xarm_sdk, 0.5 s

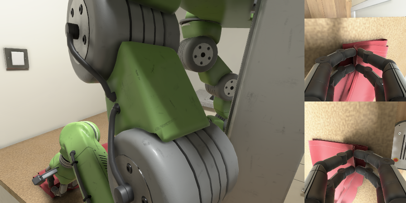R 271 -141 32, 45 -3 -89, -89 6 -46, 0, tips 18 -10 145, 18 5 143, -18 7 144, -18 -8 144. L 377 121 30, 50 -3 -87, 86 -6 50, 0, tips 18 9 145, 18 -6 143, -18 -8 144, -18 7 145. Base. Camera -61 376 466, 43 -86 -28, -88 -47 10
right.set_servo_cartesian([270.6, -141.5, 32.2, -152.9, 0.0, -94.1])
right.set_gripper_position(0)
right.move_thumb(18.2, -9.6, 144.8)
right.move_index(18.4, 4.7, 142.7)
right.move_middle(-18.4, 7.4, 143.6)
right.move_ring(-18.4, -8.3, 144.1)
left.set_servo_cartesian([377.3, 120.8, 30.3, 150.1, -0.2, 85.8])
left.set_gripper_position(0)
left.move_thumb(18.1, 8.6, 145.2)
left.move_index(18.4, -6.1, 143.1)
left.move_middle(-18.4, -7.7, 144.1)
left.move_ring(-18.4, 7.3, 145.0)
base.move(0.0, 0.0, 0.0)

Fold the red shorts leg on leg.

right.set_servo_cartesian([270.0, -142.0, 31.2, -153.4, -0.1, -94.1])
right.set_gripper_position(367)
right.move_thumb(18.2, -38.5, 146.6)
right.move_index(18.4, 38.2, 146.7)
right.move_middle(-18.4, 38.1, 146.6)
right.move_ring(-18.4, -38.6, 147.0)
left.set_servo_cartesian([376.7, 121.2, 29.6, 150.6, 0.1, 85.9])
left.set_gripper_position(365)
left.move_thumb(18.1, 38.2, 146.6)
left.move_index(18.4, -38.5, 146.5)
left.move_middle(-18.4, -37.9, 146.6)
left.move_ring(-18.4, 37.7, 146.3)
